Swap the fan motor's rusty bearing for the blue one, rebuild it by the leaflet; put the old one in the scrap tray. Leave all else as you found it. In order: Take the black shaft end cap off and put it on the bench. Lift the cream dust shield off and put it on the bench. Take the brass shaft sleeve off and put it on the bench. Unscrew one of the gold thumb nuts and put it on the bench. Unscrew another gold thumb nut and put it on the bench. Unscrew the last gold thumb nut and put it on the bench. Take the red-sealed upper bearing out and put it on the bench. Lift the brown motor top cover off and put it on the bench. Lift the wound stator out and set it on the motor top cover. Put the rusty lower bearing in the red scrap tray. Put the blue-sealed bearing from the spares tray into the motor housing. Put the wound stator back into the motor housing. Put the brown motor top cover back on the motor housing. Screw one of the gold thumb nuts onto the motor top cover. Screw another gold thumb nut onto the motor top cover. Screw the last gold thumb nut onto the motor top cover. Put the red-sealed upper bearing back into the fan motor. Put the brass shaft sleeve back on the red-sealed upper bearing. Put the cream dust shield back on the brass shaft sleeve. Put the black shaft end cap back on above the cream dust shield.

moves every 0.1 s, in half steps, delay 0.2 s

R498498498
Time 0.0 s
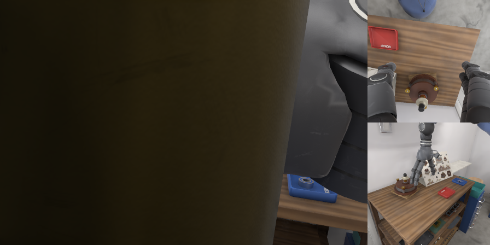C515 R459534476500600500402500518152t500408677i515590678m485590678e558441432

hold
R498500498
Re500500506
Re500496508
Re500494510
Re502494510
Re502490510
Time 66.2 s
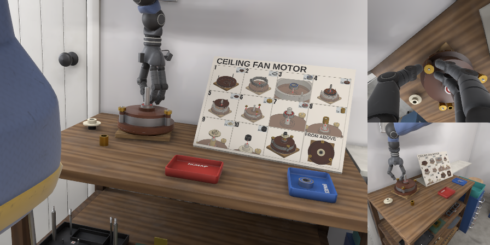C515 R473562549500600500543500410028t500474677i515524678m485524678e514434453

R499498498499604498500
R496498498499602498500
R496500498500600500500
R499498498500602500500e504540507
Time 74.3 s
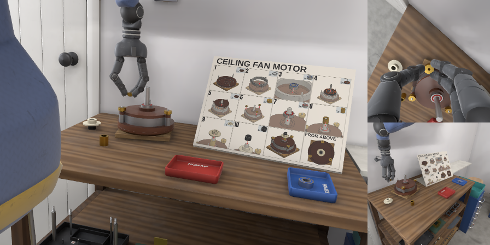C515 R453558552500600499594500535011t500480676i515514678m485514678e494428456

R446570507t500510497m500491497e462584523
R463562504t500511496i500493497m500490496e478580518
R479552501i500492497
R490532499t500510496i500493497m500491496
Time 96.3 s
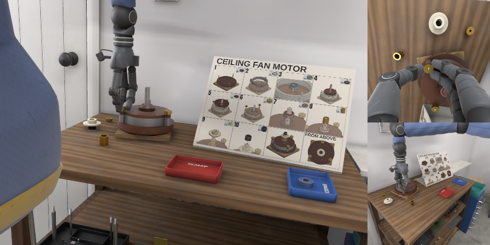C515 R455562518500600500523500597016t500476676i515515678m485515679e535458449

R497498499500496500500t500505498i500498498m500495498
R496498498500466500500t500508497i500495497m500493497e491466501
R496498498500432500500m500493497e488450500
R496496498500414500500t500507498i500494498
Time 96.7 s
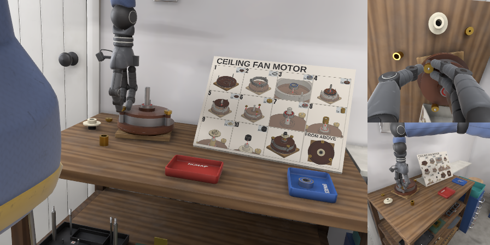C515 R455562518500600500522500597015t500477676i515514678m485514678e535458449

R497496499500408500500t500508498i500494498m500493498e488472500
R499496498500404500500t500509497i500493497m500492497
R499496498500402500500t500510497m500491497
R497496499500402500500e485472502
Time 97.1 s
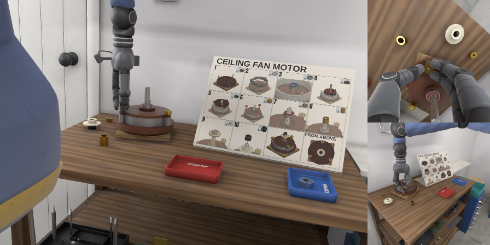C515 R455562518500600500463500593013t500478676i515513677m485513678e533448449

R497496499500402500500
R497496499500402500500
R497496499500402500500e484470500
R499498498500402500500
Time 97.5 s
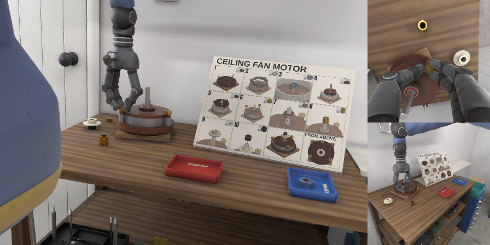C515 R455562518500600500406500534012t500478676i515513677m485512678e530440448

R499498498500404500500
R497498499500408500500
R497498499500416500500
R497496499500414500500
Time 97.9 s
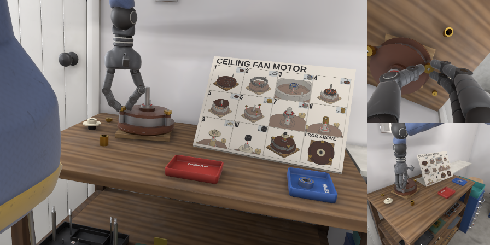C515 R455562518500600500405500469012t500479676i515513677m485512678e528434448

R497496499500408500500
R497498499500404500500
R497498499500400500500
R497496499500398500500e473464498
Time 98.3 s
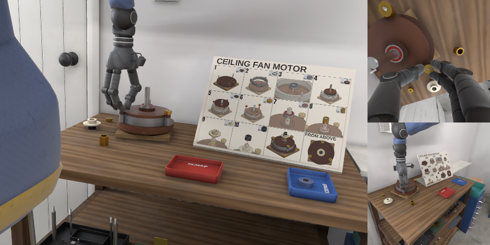C515 R455562518500600500445500416012t500479676i515513677m485512678e524429447

R497496499500398500500
R497498499500398500500
R497498499501398502500e467464496
R499498498501398502500
